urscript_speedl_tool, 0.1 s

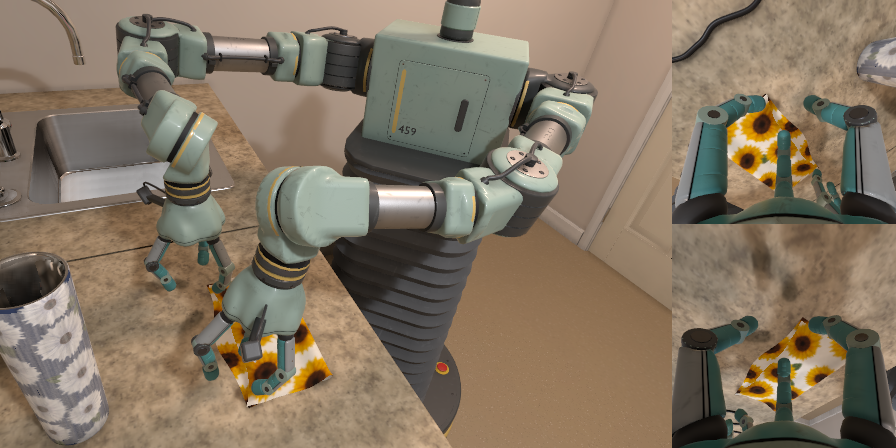R -171 497 530, 0 100 0, 85 0 52, 65, tips 0 -41 146, 35 20 146, -34 20 147. L -72 477 349, -27 95 -13, -86 -30 -41, 50, tips 0 34 146, 28 -16 146, -28 -16 146. Camera 547, 6 58 81, 100 -10 0

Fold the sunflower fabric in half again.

speedl(in_tool([-0.096, 0.037, -0.029, -0.01, -0.01, -0.66]), a=5) # right
rq_move(119) # right
set_thumb([0.000, 0.000, 0.000]) # right
set_index([0.000, 0.000, 0.000]) # right
set_middle([0.000, 0.000, 0.000]) # right
speedl(in_tool([0.073, -0.195, -0.095, 0.09, -0.02, 0.00]), a=5) # left
rq_move(83) # left
set_thumb([0.000, 0.082, 0.001]) # left
set_index([0.071, -0.043, 0.001]) # left
set_middle([-0.072, -0.043, 0.001]) # left
